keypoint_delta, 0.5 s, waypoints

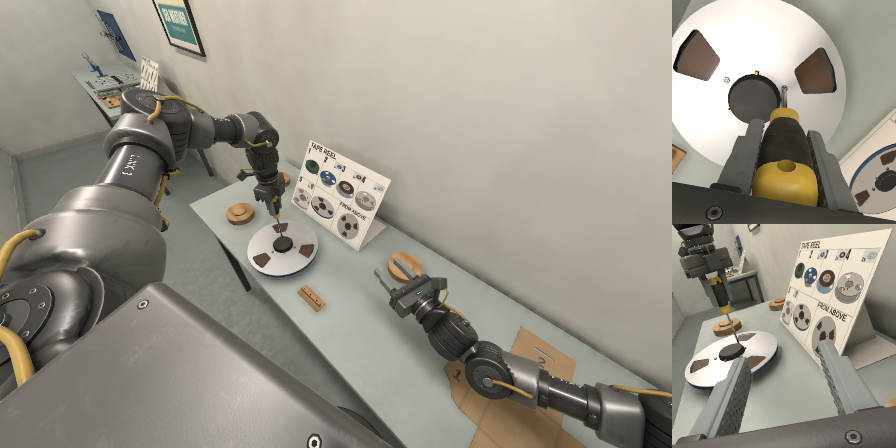R 139 538 356, -50 9 86, 87 0 50, 55. L -213 564 619, 0 100 0, 34 0 94, 33. Base. Head 30 46. Camera 749, 0 72 69, 100 0 0

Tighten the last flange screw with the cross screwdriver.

R500500501500500499500502499 L496502500504501453500501546 B500500501
